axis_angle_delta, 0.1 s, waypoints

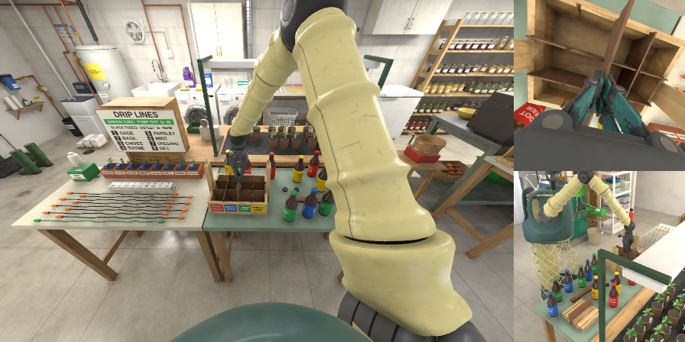R 759 -248 945, -5 4 -100, 47 88 1, 2. Base. Camera 128 -38 1515, 70 -34 -62, -44 -90 0

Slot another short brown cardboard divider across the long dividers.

position: 0.1 0.1 -1.3; rotation: 0.05 0.46 -0.88 0.6; gripper: 0.0
base: 0.0 0.0 0.0
